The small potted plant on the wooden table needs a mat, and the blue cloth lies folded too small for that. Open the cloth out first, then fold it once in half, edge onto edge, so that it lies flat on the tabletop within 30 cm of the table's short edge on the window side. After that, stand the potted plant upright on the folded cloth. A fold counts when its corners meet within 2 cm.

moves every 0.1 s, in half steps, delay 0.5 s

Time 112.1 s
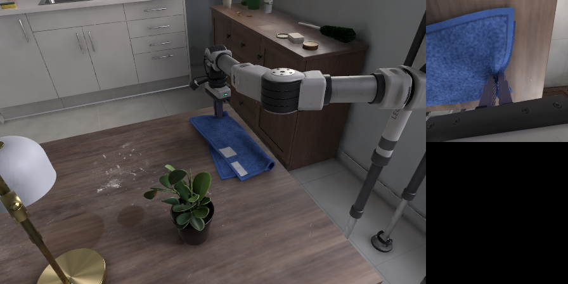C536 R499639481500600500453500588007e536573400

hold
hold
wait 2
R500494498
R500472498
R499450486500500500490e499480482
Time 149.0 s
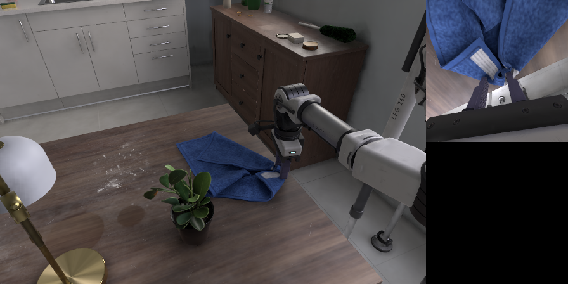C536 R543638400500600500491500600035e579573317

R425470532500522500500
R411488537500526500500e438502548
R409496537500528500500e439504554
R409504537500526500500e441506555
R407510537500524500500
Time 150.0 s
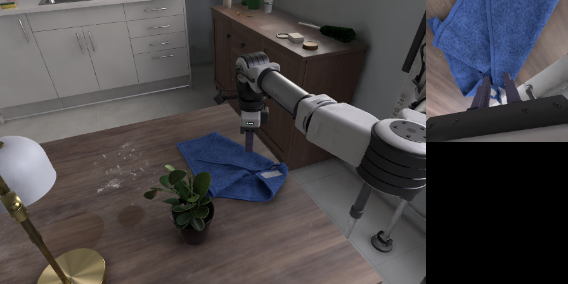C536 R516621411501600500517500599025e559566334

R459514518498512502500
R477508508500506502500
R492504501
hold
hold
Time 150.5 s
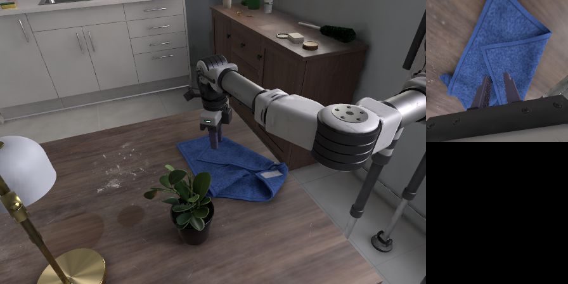C536 R494626420501600500536499593025e548568349

R494520503
R491540506
R491548506
R492540503
R496534503
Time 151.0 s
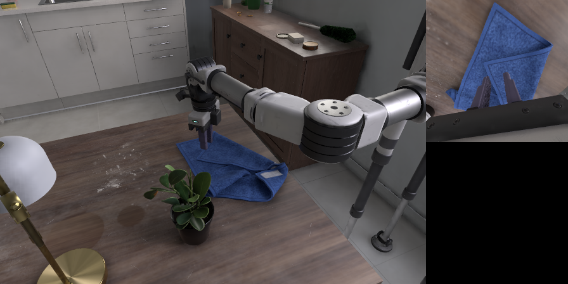C536 R490627421500600500540500592025e547569351

R498530502
R500518500
hold
hold
R500504500
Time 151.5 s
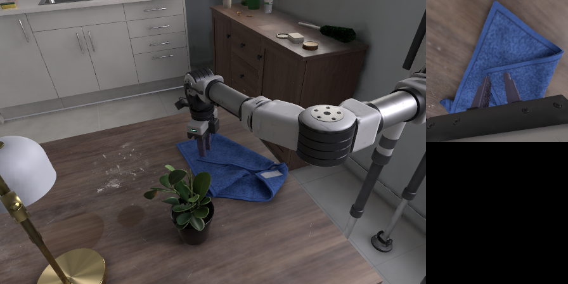C536 R488637422500600500540500592025e546574353

R500500500500500500490
R500500500500500500490
R500502500500500500490
hold
R502502500500500500490
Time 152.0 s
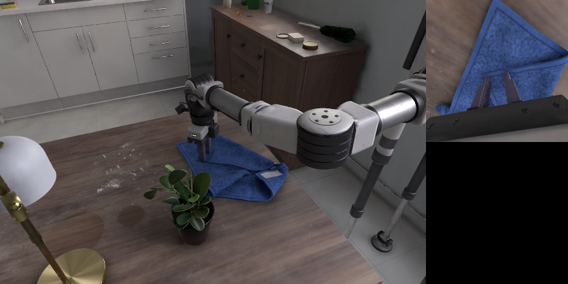C536 R488639422500600500540500592025e546574353

R502502500500500500492
R500502500500500500492
R500502500500500498493
R500502500500500498495
R500502500500500500500
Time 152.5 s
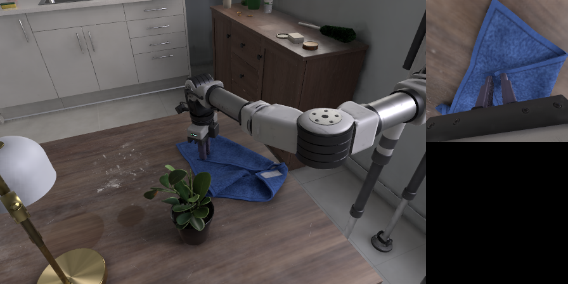C536 R488639422500600500540500592016e546574353

R502498500
R507484507500502500500
R513466516500506500500
R513458518500508500500
R511462516500506500500
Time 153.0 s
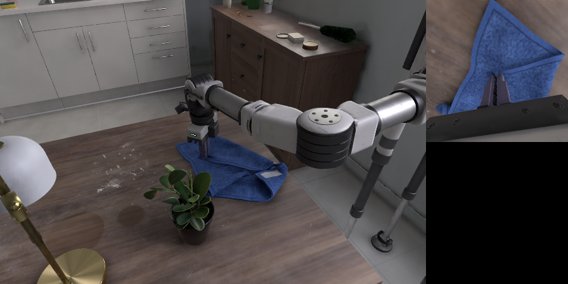C536 R488639422500600500540500592004e546574354

R508478509
hold
R500498500
hold
R503498504500502500500
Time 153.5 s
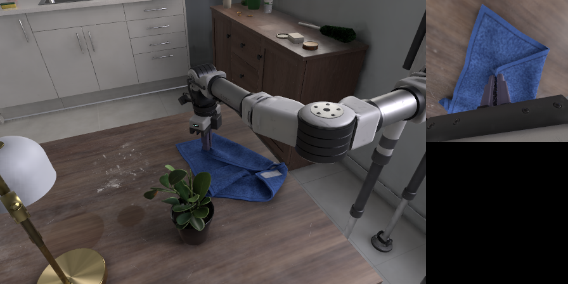C536 R490632426500600500544500590003e545570354

R513488518500508500500
R526476534500516500500
R540462552500524500500
R550458562500530500500
R557464569500532500500
R558474573500532500500
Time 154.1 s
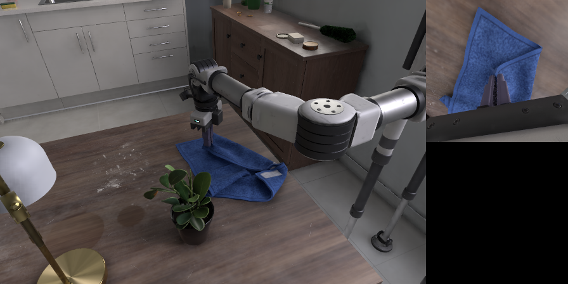C536 R491630427500600500545500589003e545569354

R556492575500532498500
R554510573500532498500
R551526570500530500500e484522548
R547534569502530500500e484526546
R537538570502528500500
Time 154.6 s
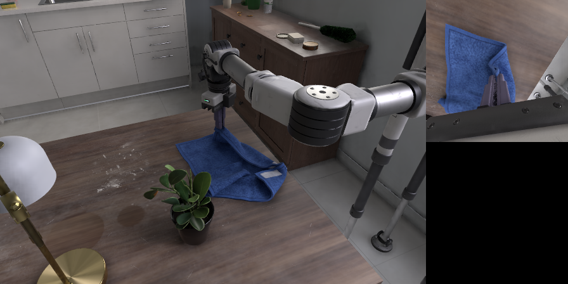C536 R503621442500600500565500576003e542564362

R525540571500526500500
R505536570500522500500
R484532570500516500500
R469526565
R464522557
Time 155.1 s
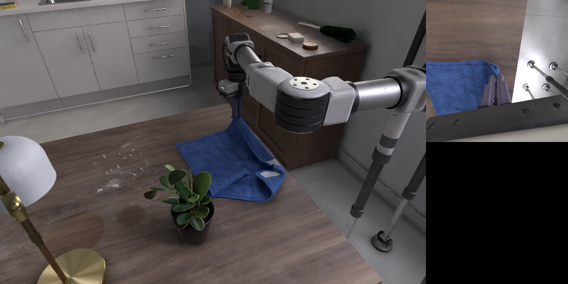C536 R517626461500600500583500555003e538568375

R460518550502498502500
R460514546502494502500
R463510541500492502500
R468506534500494502500
R481504520
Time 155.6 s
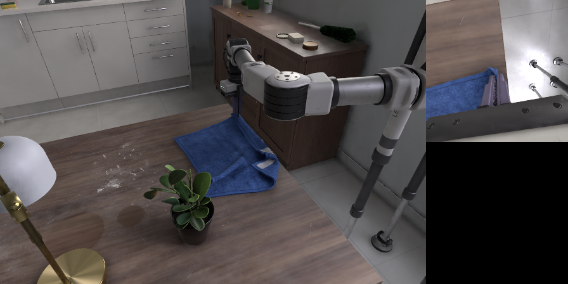C536 R514634479501600499590500543003e536572394

hold
R500500500500500500500
hold
R500500500500500500537
hold
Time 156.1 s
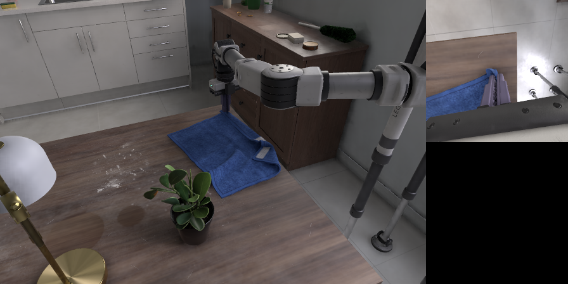C536 R505637490500600500588500548003e537573406

hold
hold
hold
hold
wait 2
R502498502
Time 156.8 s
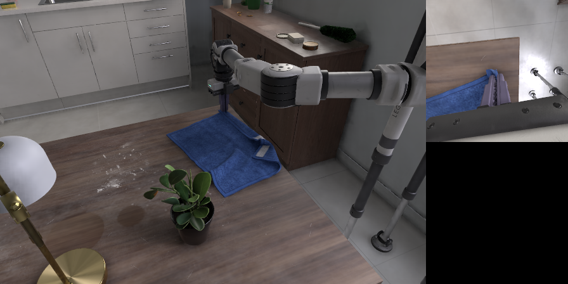C536 R505637490500600500588500548011e537573406

R521494513
R538484521
R541456523
R531430513500496500490
R512440488500472500500
R493466463500446500500
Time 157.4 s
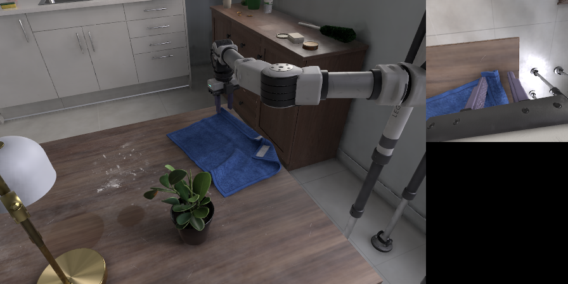C536 R506637491500600500588500548040e537573406

R482486446500432498500e495498452
R479492441500428498500e496504446
R479494439500428498500
R479494439500428500500
R481498438498428500500
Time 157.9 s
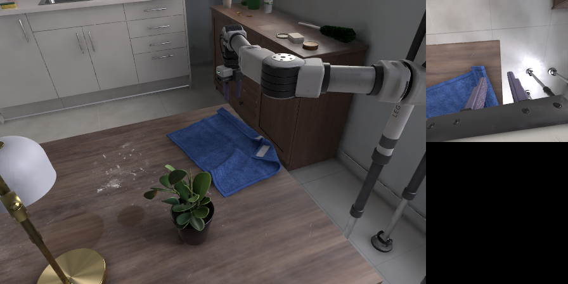C536 R512625490499600500577500564030e536566403

R479496439500428500500
R479496439500428500500
R479498439500428498500
R479500441500428498500
R481502440500428500500
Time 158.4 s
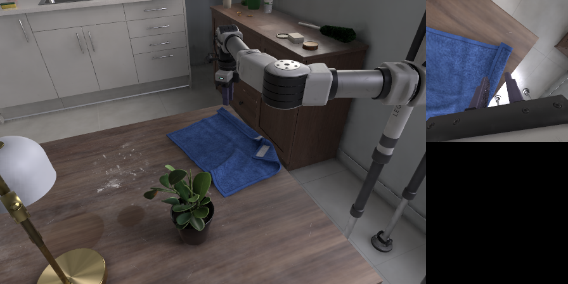C536 R507623476500600500528500596030e536566389

R481502438498428500500
R479504439498428500500
R479504439500428500500
R479506439500428500500
R479508439500428498500
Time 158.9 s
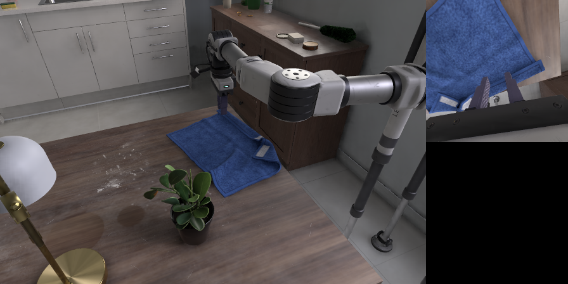C536 R502623460500600501463500593030e538566375

R479510441500428498500
R481510438500428500500
R481510438498428500500
R479510439498428500500
R479510441500430500500e516512465
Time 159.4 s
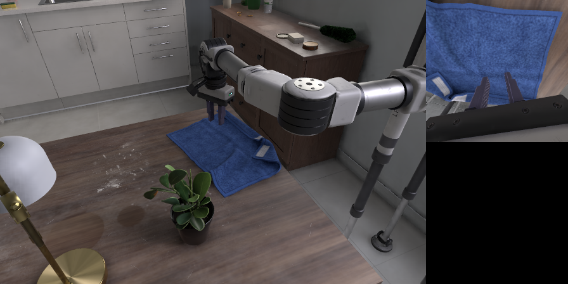C536 R496624442500600500410500544030e541566364

R482510446500436500500
R484508454500442500500
R487506464500456500500
R491504473500470500500
R496502487500484500500
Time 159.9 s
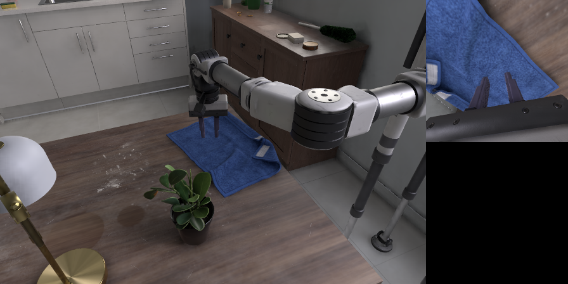C536 R490627426500600500402500480030e545567354

hold
hold
R496520499
R493540495
R493548495
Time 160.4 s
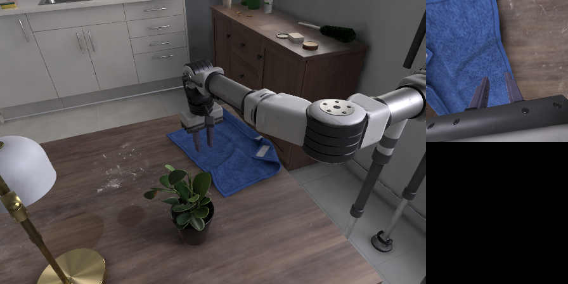C536 R488628417500600500415500447030e548568350

R495540497
R498534500
R498530500
R500518500
R500506500
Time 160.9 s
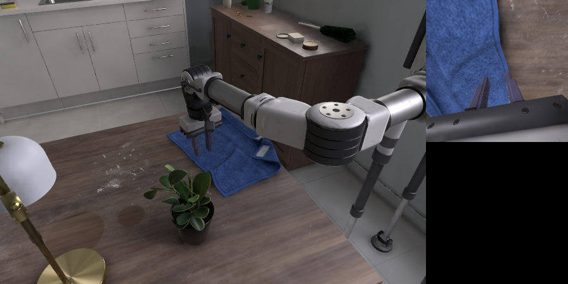C536 R486635416500600500416500446030e547571350

R500506500500500500490
R500506500500500500490
R500506500500500500490
hold
R500504500500500500490
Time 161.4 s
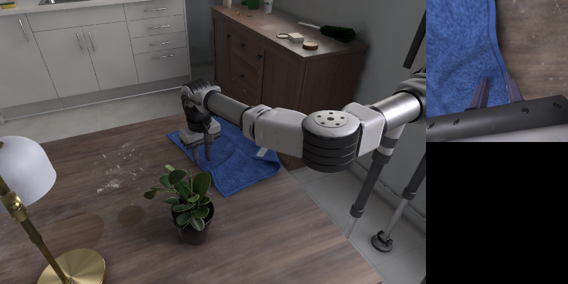C536 R486640416500600500416500446030e547574351

R500504500500500500490
R500506500500500500490
R500506500500500500490
hold
hold
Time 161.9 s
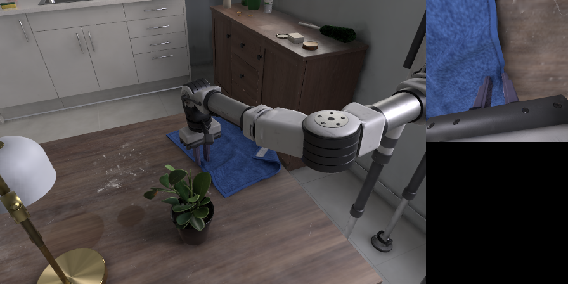C536 R486640416500600500416500446021e547574350

hold
R500504500500500498493
R502504500500500498494
hold
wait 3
R500506500500500500490
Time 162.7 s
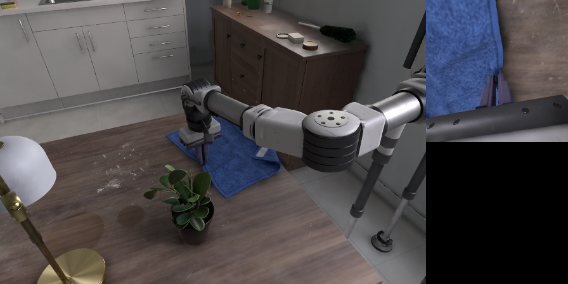C536 R486640416500600500416500446006e547574351

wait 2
R498506498
R481498497
R462490495500502500500
R444490494500512500500
R434492494500520500500
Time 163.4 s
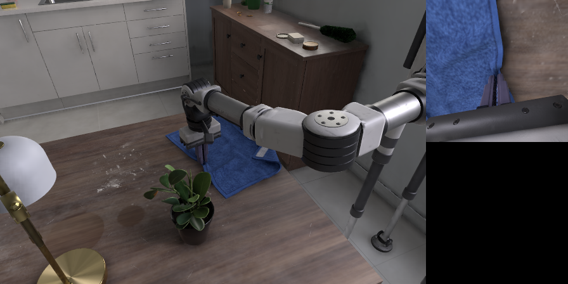C536 R486640417500600500416500446004e547574351

R436498495498518502500
R444504496498512502500
R453506496500508502500
R461508497
R477506498
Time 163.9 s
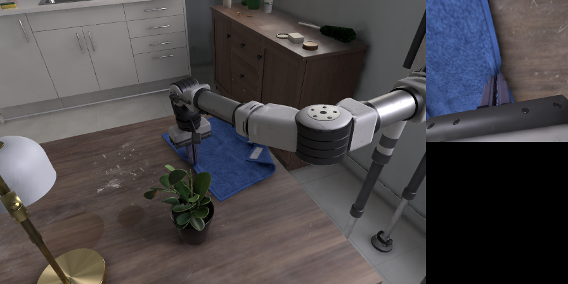C536 R475638415501600501412501453004e544573357

hold
hold
hold
R500502500500500500536
hold
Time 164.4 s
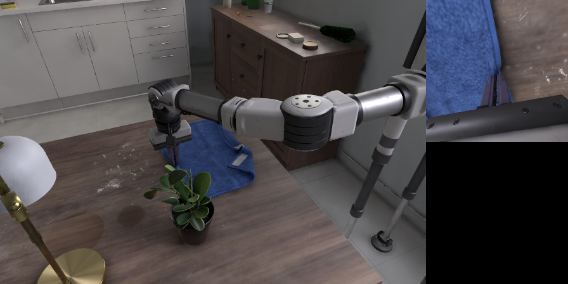C536 R464639414500600501409500458004e540573366

hold
hold
hold
hold
R500486500
R500462500
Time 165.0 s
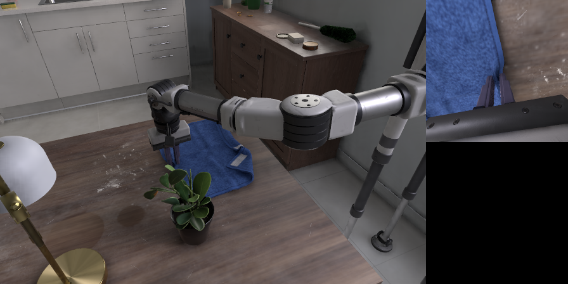C536 R464639414500600500409500458026e540573366

R516442497500502500490
R546436494500502500486
R579446490500504500500
R603462485
R617480485500504498500e545492414
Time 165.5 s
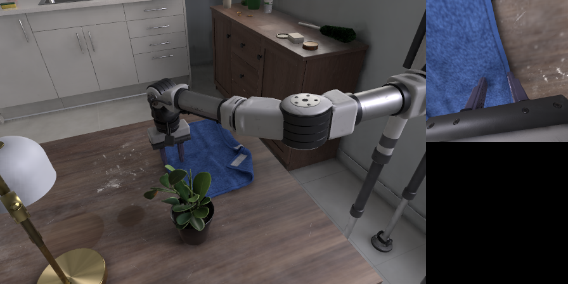C536 R464636414500600501409500458040e540572366

R621492484500506498500e550500420
R617504485
R609512486500504498500
R590512490502504498500
R568512492
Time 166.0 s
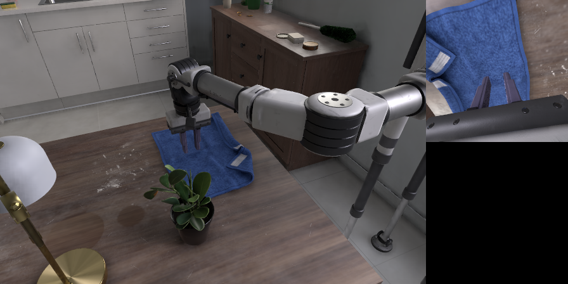C536 R485624412499600500408499461026e549565347

R542510494500502498500
hold
hold
R500500500
hold
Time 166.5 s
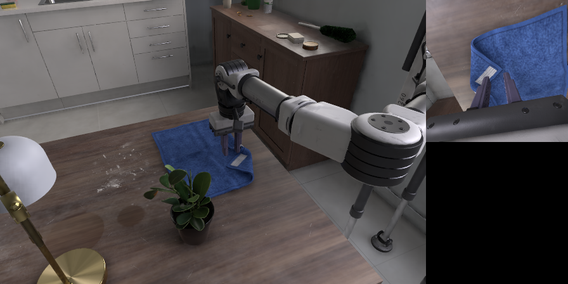C536 R512626408499600500406500465026e560566332

R496510503500506500500
R491530506500518500500
R489544506500524500500
R491544506500522500500
R492538503500516500500
R496534503
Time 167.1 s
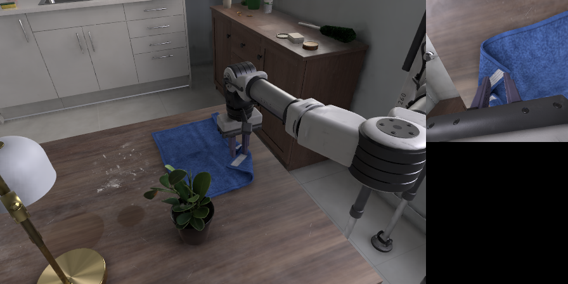C536 R513627408500600500406500466026e561566332

R498526500
R500512500
hold
hold
hold
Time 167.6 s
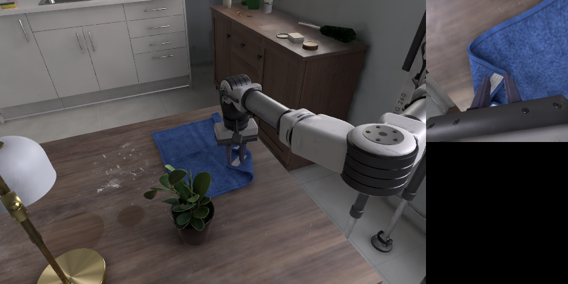C536 R511637409500600500402500482026e559571334

hold
R500500500500500500490
R500500500500500500490
R500500500500500500490
hold
R500502500500500500491
R500502500500500500492
R500502500500500500492
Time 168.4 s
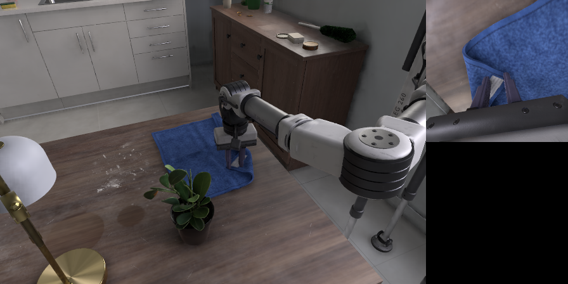C536 R511639410500600500402500482025e559572334

R500502500500500500492
R500502500500500500495
hold
hold
hold
hold
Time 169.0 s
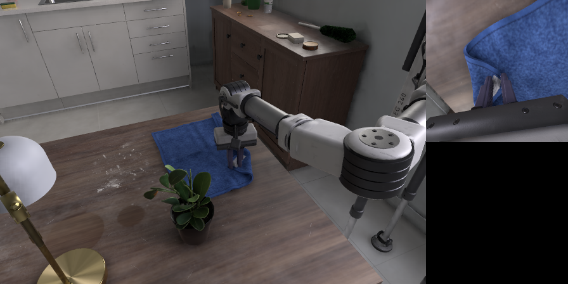C536 R511639410500600500402500482008e559572334

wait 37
R502498500
R506482499500502500500
R512468500500504500500
R512462500500504500500
R510466500500504500500
R506480499
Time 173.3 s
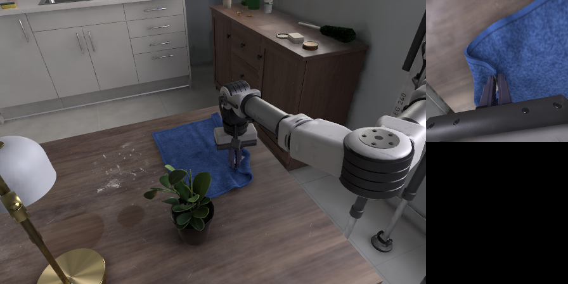C536 R511639410500600500402500482006e559572334

R502492500
hold
hold
hold
R494516501
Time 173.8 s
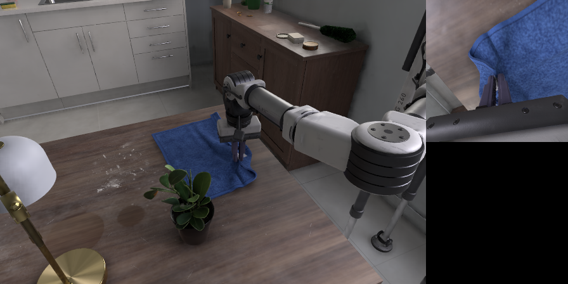C536 R513632409500600500401500485006e560568333

R488532500
R486538499
R488534500500500500528
R492520501
hold
hold
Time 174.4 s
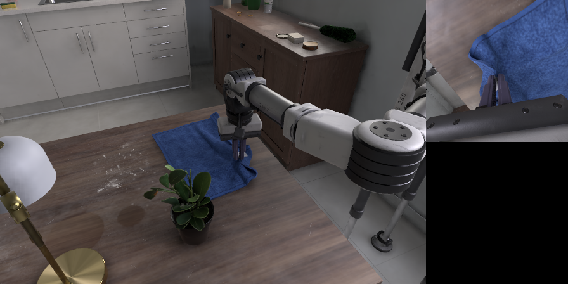C536 R513633410500600500401500485006e559569333

hold
hold
R500498498
R500484498
R500470500
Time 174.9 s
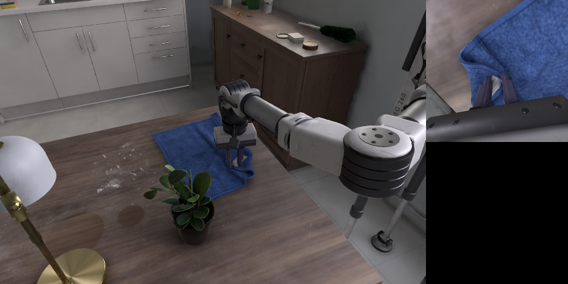C536 R510639410500600500401500485033e559571334

R500458500
R500454500
R500458500
R500468500
R498484500
R498494500
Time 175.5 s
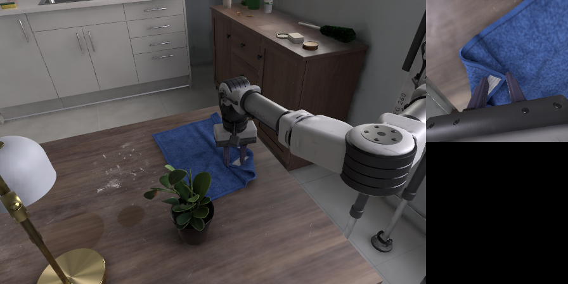C536 R510635409500600500401500485034e559568334

hold
hold
R500502500500516500500e502508498
R500504498500532500500
R500506498500548500500
